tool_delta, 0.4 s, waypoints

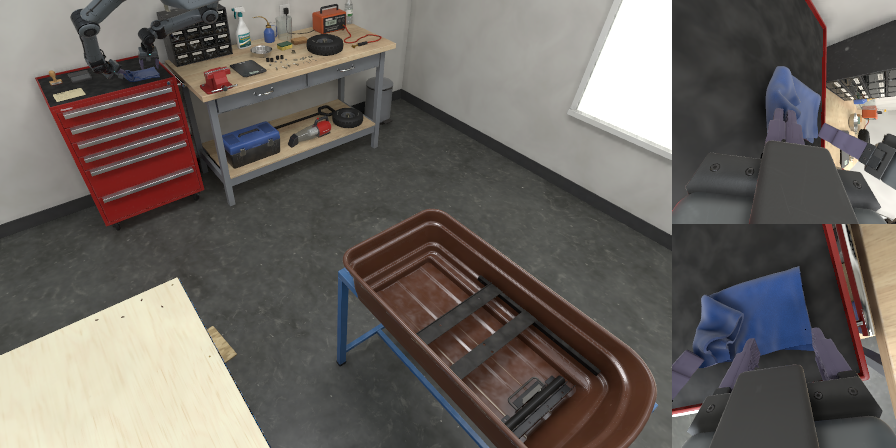R -1084 1022 2475, -28 91 31, 87 11 47, 72. L -1218 1030 2400, 14 54 83, 65 -68 34, 4. Base. Camera 2049, 0 68 74, 100 0 0

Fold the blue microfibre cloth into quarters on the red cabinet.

R529473512508498475479 L500500500500500500496 B500500500
